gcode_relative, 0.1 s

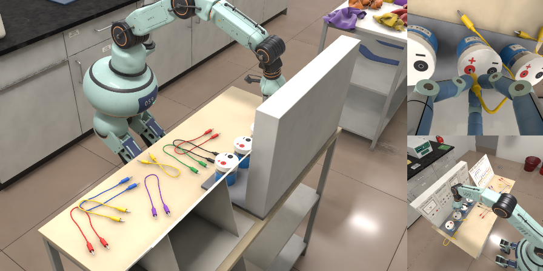R 636 -57 140, 11 23 -97, 40 88 26, 7, tips 0 -12 145, 10 6 145, -9 5 144. Base. Camera 1003 -1303 984, -37 70 -61, 88 48 2

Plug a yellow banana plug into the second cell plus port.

G91 G1 X0.3 Y-0.4 Z-0.1 A-0.2 B0.2 C0.0 S4.7
